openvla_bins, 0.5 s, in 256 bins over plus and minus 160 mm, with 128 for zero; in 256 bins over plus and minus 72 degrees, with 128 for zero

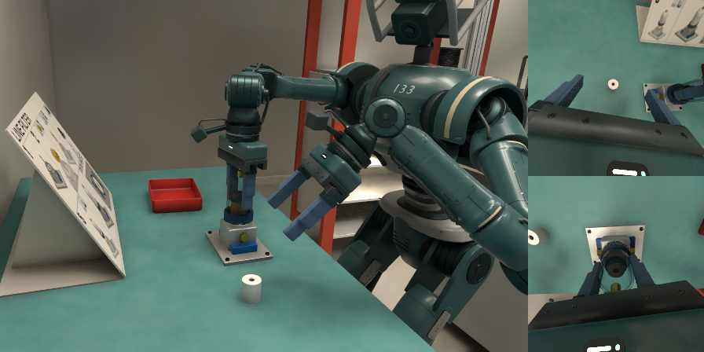R -48 45 839, -6 95 30, -54 -29 79, 49. L 31 60 659, -72 69 9, -18 -31 93, 110. Base. Camera 405, 6 -95 -30

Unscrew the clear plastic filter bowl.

128 128 128 134 27 96 90 128 128 128 128 128 128 255 128 128 128
